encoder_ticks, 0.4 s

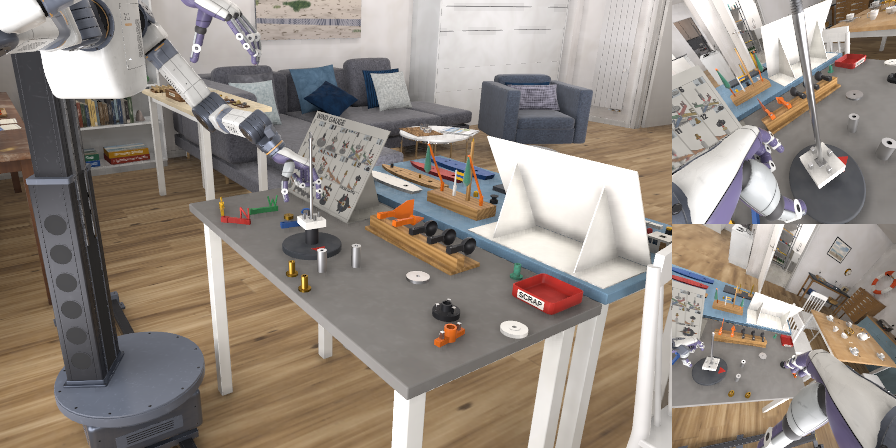R joints 106 96 -78 122 -87 78 -150, 420 -402 515, 0 14 -99, 100 0 1, 96, tips 15 -12 123, 21 106 124, 4 106 125, -13 107 122, -28 104 102. L joints 36 5 -65 82 0 -70 87, 560 -91 129, 8 -31 -95, -97 -25 0, 50, tips 15 -2 124, 15 -91 125, 6 -44 74, -10 -40 66, -21 -39 60. Torso joints 810. Base. Camera 584 -1531 598, 4 93 -36, 100 -4 0
3251,3145,1162,3438,1057,2933,340,96,15,-12,123,21,106,124,4,106,125,-13,107,122,-28,104,102,2459,2101,1313,2977,2050,1248,3041,50,15,-2,124,15,-91,125,6,-44,74,-10,-40,66,-21,-39,60,810,0,0,2048

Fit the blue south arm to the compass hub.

3251,3145,1163,3437,1058,2934,339,96,15,-12,123,21,106,124,4,106,125,-13,107,122,-28,104,102,2508,2228,1258,3027,2272,1411,2741,50,16,-3,124,15,-91,125,6,-44,75,-10,-40,66,-21,-39,60,810,0,0,2048
